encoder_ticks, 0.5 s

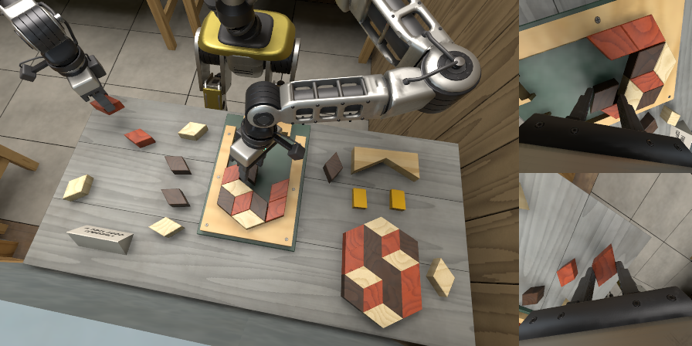R joints 97 83 -102 138 -93 86 -78, 289 -291 81, 0 0 -100, -73 -69 0, 37. L joints 83 42 -93 120 -108 77 -40, 399 103 51, 19 -11 -97, 84 -50 22, 44. Torso joints 413. Base. Camera 621 176 641, -34 -8 -94, -17 98 -2
3151,2987,893,3613,991,3027,1156,37,2996,2521,987,3413,820,2928,1588,44,413,0,0,2048

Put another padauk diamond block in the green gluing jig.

3201,2704,899,3585,1059,3015,1264,27,2999,2494,987,3373,822,2921,1576,44,413,0,0,2048
